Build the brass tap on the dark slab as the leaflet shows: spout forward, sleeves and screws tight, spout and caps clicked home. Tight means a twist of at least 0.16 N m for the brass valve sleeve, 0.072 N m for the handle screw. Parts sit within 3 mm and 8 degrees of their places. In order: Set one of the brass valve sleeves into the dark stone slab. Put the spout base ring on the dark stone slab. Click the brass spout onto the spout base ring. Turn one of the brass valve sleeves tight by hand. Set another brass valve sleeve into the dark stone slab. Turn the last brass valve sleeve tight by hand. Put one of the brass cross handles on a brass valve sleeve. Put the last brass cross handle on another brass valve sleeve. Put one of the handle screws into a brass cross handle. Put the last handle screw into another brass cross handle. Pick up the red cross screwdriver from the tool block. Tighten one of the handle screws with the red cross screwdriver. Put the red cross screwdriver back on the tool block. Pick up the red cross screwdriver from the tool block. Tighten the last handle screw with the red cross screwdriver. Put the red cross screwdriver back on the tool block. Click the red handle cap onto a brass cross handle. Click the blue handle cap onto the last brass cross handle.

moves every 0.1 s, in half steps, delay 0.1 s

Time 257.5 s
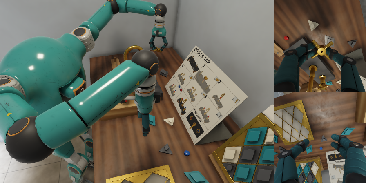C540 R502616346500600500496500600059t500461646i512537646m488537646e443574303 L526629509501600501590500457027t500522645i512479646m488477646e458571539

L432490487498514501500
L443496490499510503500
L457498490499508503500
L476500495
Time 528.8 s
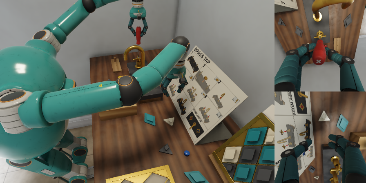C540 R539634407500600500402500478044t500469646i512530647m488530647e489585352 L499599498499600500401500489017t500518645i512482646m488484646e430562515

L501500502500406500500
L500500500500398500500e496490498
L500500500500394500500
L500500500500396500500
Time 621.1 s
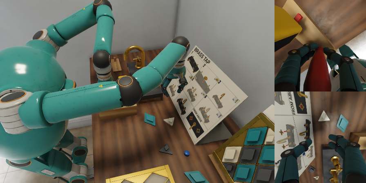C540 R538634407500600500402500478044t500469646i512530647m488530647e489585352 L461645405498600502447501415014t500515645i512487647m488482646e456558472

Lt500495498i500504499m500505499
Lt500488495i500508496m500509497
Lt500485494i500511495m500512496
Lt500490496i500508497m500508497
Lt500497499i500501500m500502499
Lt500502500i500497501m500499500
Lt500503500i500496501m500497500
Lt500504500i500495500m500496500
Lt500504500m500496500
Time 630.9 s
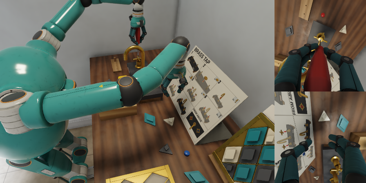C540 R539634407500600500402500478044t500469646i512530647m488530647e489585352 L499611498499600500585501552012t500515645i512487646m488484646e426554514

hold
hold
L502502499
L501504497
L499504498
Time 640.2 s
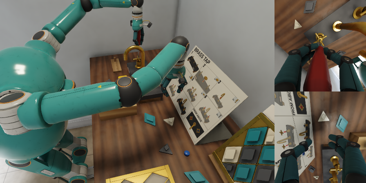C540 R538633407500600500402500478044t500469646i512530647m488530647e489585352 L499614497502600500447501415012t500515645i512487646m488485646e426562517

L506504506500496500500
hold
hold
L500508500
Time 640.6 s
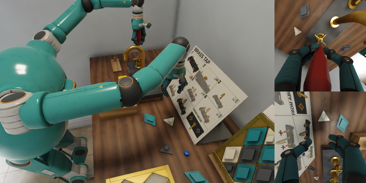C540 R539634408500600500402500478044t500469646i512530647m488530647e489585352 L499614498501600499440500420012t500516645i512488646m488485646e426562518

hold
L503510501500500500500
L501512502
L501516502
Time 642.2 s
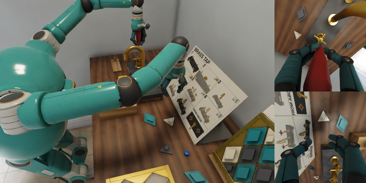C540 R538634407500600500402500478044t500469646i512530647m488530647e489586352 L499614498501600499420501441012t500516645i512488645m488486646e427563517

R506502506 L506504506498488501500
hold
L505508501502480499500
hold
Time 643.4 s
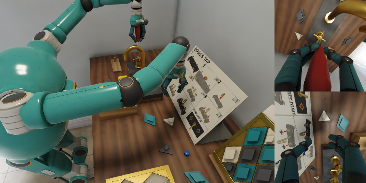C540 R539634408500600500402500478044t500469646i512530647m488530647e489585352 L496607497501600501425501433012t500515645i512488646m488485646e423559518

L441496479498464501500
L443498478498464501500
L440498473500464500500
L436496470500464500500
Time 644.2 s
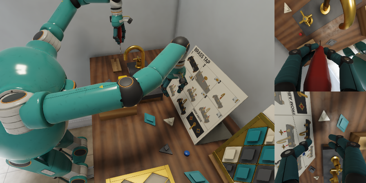C540 R539634408500600500402500478044t500469646i512530647m488530647e489586352 L469605486502600501471501404012t500515645i512488646m488485646e405558525

L450500455499464503500
L452502447500464500500
L455502439500464500500
L461500435498464501500
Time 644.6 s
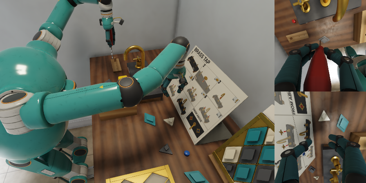C540 R539634408500600500402500478044t500469646i512530647m488530647e489586352 L458605476501600501498501400012t500515645i512488646m488485646e403556525

L472502433498464501500
L482502434498464501500
L497498439498464501500e532470472
L510498443498464501500
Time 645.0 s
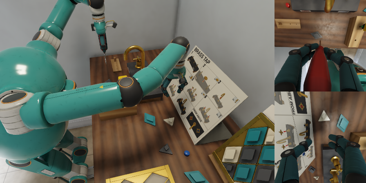C540 R539634408500600500402500478044t500469646i512530647m488530647e490586352 L452605461501600501525501403012t500515645i512488646m488485646e409551520

L525498448500462500500
L536500451500462500500
L545502450497464499500
L549504450497466499500
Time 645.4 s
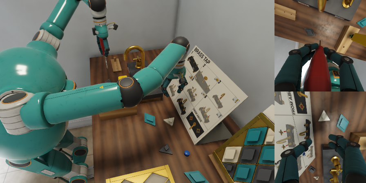C540 R539634408500600500402500478044t500469646i512530647m488530647e490586352 L458604450500600501551501414012t500515645i512488646m488485646e420546511

L554504450499464498500e548478448
L552504455500464500500
L548504463500464500500
L546506475499464498500
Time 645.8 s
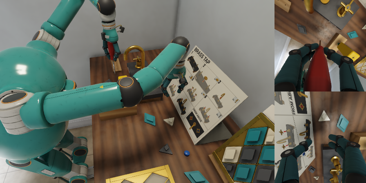C540 R539634407500600500402500478044t500469646i512530647m488530647e489586352 L470605439500600501572501431012t500515645i512488646m488485646e430542500

L544502488499466498500
L543500498499466498500
L547500505499464498500
L552500509500464500500
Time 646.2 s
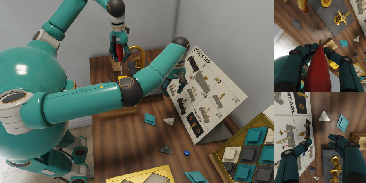C540 R539634408500600500402500478044t500469646i512530647m488530647e489586352 L479606437500600500588500453012t500515645i512488646m488485646e435542496

L553502511502464499500e516500479
L555504511501464497500
L554504512499464498500
L553504515500464500500
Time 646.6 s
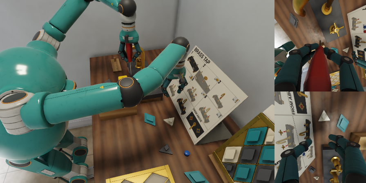C540 R539634408500600500402500478044t500469646i512530647m488530647e490586352 L491606439501600501598500479012t500515645i512488646m488485646e439543491

L558506515500464500500
L558510512499466498500
L553516511501468497500
L546520510502472499500e521510476
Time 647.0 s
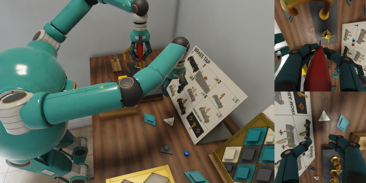C540 R539634408500600500402500478044t500469646i512530647m488530647e490586352 L504608442500600500600500505012t500515645i512488646m488485646e444547486

L535520507500478500500
L521514504499486498500
hold
hold
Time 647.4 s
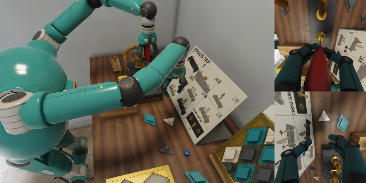C540 R539634407500600500402500478044t500469646i512530647m488530647e489586352 L510612444500600501598499519012t500515645i512488646m488485646e447548484

L500498500
hold
hold
L500502500
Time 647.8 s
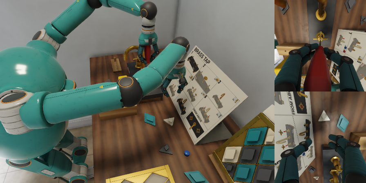C540 R539634408500600500402500478044t500469646i512530647m488530647e489586352 L510612444501600501598499519012t500515645i512488646m488485646e447548484

L501502502
L502504503
L502504503
hold
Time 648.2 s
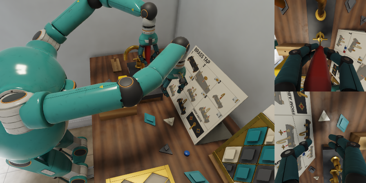C540 R539634408500600500402500478044t500469646i512530647m488530647e489586352 L511613444501600501598499519012t500515645i512488646m488485646e447549484

L501502502i500510496m500511496
hold
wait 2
L498498501
hold
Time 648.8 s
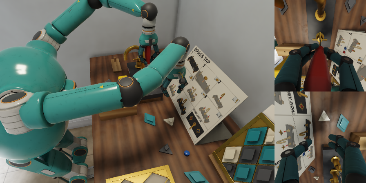C540 R539634408500600500402500478044t500469646i512530647m488530647e489586352 L511613445501600501598499519012t500515645i512488646m488485646e447549484

L497500502
L497502502
hold
hold
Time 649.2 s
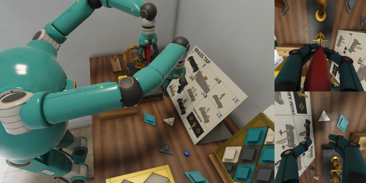C540 R539634408500600500402500478044t500469646i512530647m488530647e489586352 L510613445501600501598499519012t500515645i512488646m488485646e447549485

L501502502
L501504502
L501506502
L500506500
L501510502
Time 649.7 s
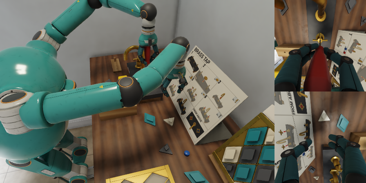C540 R538634407500600500402500478044t500469646i512530647m488530647e489586352 L510614445501600500598499519011t500515645i512488646m488485646e447549485

L501512502
L501514502
L501516502
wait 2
L501512502
L500508500
L500504500
L500502500
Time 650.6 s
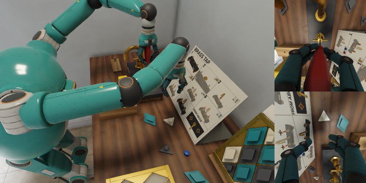C540 R538634408500600500402500478044t500469646i512530647m488530647e489586352 L510613445501600501598499519011t500515645i512488646m488485646e447549485

L501502497
hold
L501502497
L501502497
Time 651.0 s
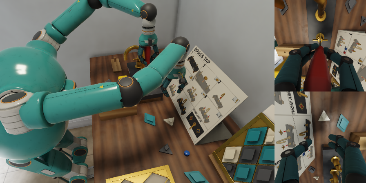C540 R539634408500600500402500478044t500469646i512530647m488530647e489586352 L510613445501600501598499519011t500515645i512488646m488485646e447549485

L501504497
hold
L498504501
L498506501
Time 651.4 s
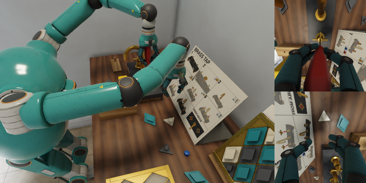C540 R539634408500600500402500478044t500469646i512530647m488530647e489586352 L510614444501600501598499519011t500515645i512488646m488485646e447549485

L498510501
L500512500
hold
hold
L499514503
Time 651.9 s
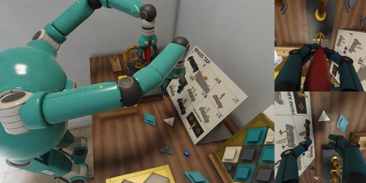C540 R538634407500600500402500478044t500469646i512530647m488530647e489586352 L510614444502600501598498519011t500515645i512488646m488485646e447549485

L499518503
L501522502
L501526502
L501532502
L501538502
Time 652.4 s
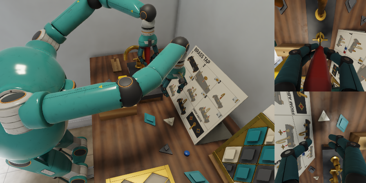C540 R538634407500600500402500478044t500469646i512530647m488530647e489586352 L510614444502600501598498519011t500515645i512488646m488485646e447549485

L501542502
L502546503
L502548503
L502550503500506504500
L502552503500544504500
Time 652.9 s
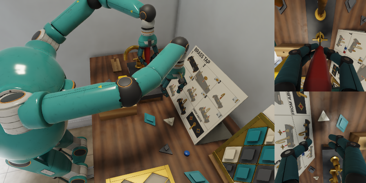C540 R538634407500600500402500478044t500469646i512530647m488530647e489586352 L510614444503600501598497519011t500515645i512488646m488486646e447550485

L500552504500586504500e511528514
L500552504500606504500
L500552504503610505500
L500552504503612505500
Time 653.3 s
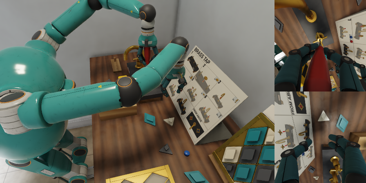C540 R538634407500600500402500478044t500469646i512530647m488530647e489586352 L510614444503600500591498459011t500515645i512488646m488486646e448553487

L501552506501612506500
L501552506501612506500e512534512
L500552504503604505500
L499552505503564505500
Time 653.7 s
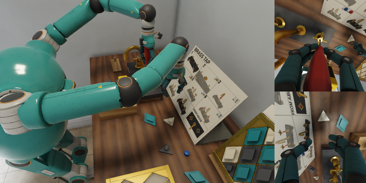C540 R538635407500600500402500478044t500469646i512530647m488530647e490587352 L510614444503600500532499405011t500515645i512488646m488485646e449556489

R506500503 L506504503498484501500
hold
hold
hold
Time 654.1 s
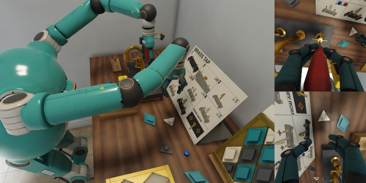C540 R539635408500600500402500478044t500469646i512530647m488530647e490586352 L511614444502600499530499405011t500515645i512488646m488485646e449556489

hold
L503510501
L503514501
L503518501501500502500
L503524501
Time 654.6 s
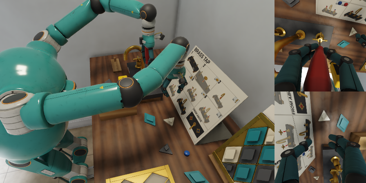C540 R538634408500600500402500478044t500469646i512530647m488530647e490586352 L511614444502600499530499405011t500515645i512488646m488485646e449556488

L501530502
L500536504501500502500
R503504501 L502542503
L502546503
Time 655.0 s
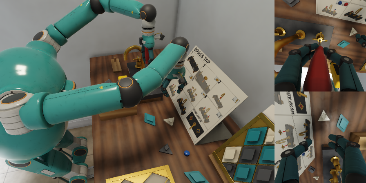C540 R538634408500600500402500478044t500469646i512530647m488530647e490586352 L511614444502600500530499405011t500515645i512488646m488485646e449556488

hold
hold
hold
hold
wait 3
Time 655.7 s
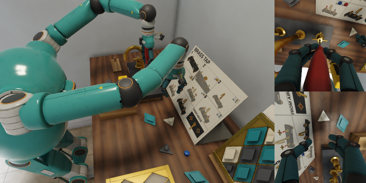C540 R538635407500600500402500478044t500469646i512530647m488530647e490586352 L511614444503600500530499405011t500515645i512488646m488485646e450557488

hold
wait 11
L503548505503542505500
L503548505503578505500
L501548506500558504500
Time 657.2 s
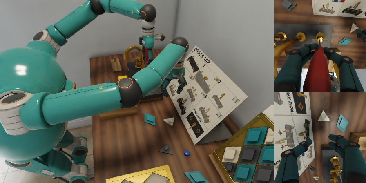C540 R538634407500600500402500478044t500469646i512530647m488530647e490586352 L511614444502600500502500400011t500515645i512488646m488485646e450558489

L501548506500522504500
hold
hold
L503548505502542503500e506516503
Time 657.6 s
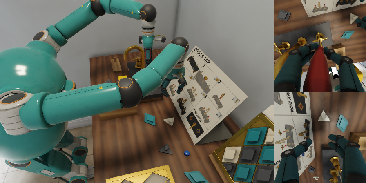C540 R538634407500600500402500478044t500469646i512530647m488530647e490586352 L511614444502600500493500400011t500515645i512488646m488485646e450559489

L503548505502576503500
L503548505502556503500
L503548505502522503500
hold
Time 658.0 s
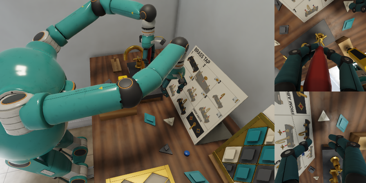C540 R538634407500600500402500478044t500469646i512530647m488530647e490586352 L511614444502600500458501409011t500515645i512488646m488485646e451559489

hold
L503548505502542503500
L503546505502578503500
L504546507502558503500
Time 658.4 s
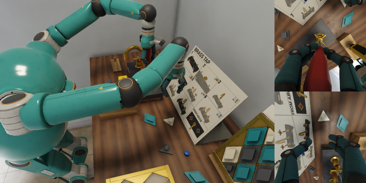C540 R538634407500600500402500478044t500469646i512530647m488530647e490586352 L510614444502600500434501425011t500515645i512488646m488485646e451561490

L504546507502522503500
hold
hold
L503546505502542503500
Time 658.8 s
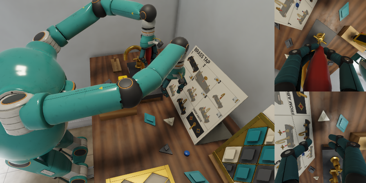C540 R538634407500600500402500478044t500469646i512530647m488530647e490586352 L511614444502600500427501432011t500515645i512488646m488486646e451561490

L503546505502576503500e506522506
L503546505502558503500
L504546507502522503500
hold
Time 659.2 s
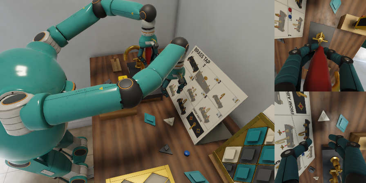C540 R538634407500600500402500478044t500469646i512530647m488530647e490587352 L510614444502600500407502463011t500515645i512488646m488486646e451562490

hold
L503546505502542503500
L506546506502576503500
L506546506502558503500
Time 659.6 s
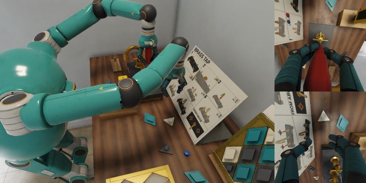C540 R538634407500600500402500478044t500469646i512530647m488530647e490587352 L510614444502600500401502490011t500515645i512488646m488486646e452563490

hold
hold
hold
L504546507501542502500
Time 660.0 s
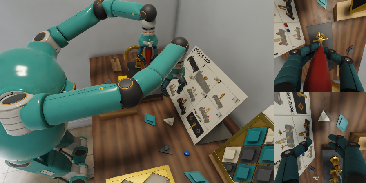C540 R538634407500600500402500478044t500469646i512530647m488530647e490587352 L511614444501600500400501500011t500516645i512488646m488486646e452564490

L504546507501578502500e505522509
L506546506502558503500
hold
L505546504501504502500
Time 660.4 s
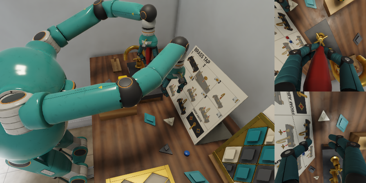C540 R538635407500600500402500478044t500469646i512530647m488530647e490586352 L511614444501600500407501536011t500516645i512489646m488487646e452564490

L503546505501502502500
hold
L506544506
L506530506
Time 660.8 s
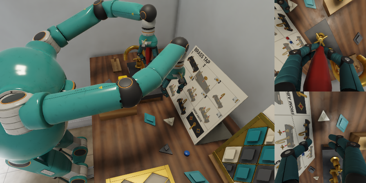C540 R538634407500600500402500478044t500469646i512530647m488530647e490586352 L511614444502600500407502536011t500516645i512489646m488487646e452565490

L505512504
L503488505
L498466504
L482454497502504499500
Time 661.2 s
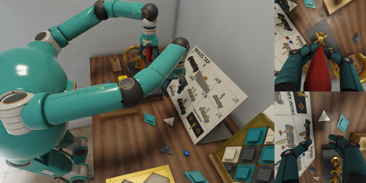C540 R539635408500600500402500478044t500469646i512530647m488530647e490586352 L511611445500600500407500536011t500516645i512488646m488486646e452563490

L464462486502506499500
L448476479500508500500
L436486475500510500500
L433496472500510500500e479484519
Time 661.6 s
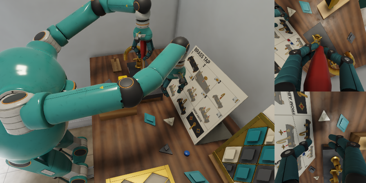C540 R539634408500600500402500478044t500469646i512530647m488530647e490586352 L500604440501600501409501542011t500515645i512488646m488486646e448559493

L432498471498510501500
L431502469499512503500
L431504466501512502500
L435508464501510502500
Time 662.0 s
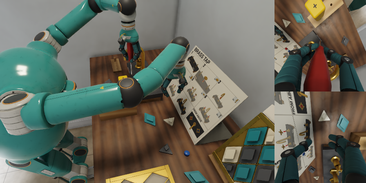C540 R539634408500600500402500478044t500469646i512530647m488530647e490586352 L485604434501600501413501549011t500515645i512488646m488486646e445556496

L437508465498510501500e493488500
L440508466498510501500
L440508466499512503500
L444512456499514503500
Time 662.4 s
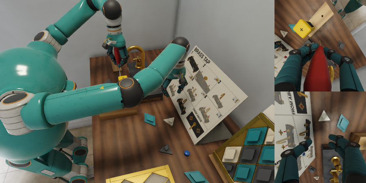C540 R538634408500600500402500478044t500469646i512530647m488530647e490586352 L471606426501600501417500556011t500515645i512488646m488486646e444554495

L448516447500514500500
L457524439500516500500e521492457
L467532436499516503500
L480540447499514503500
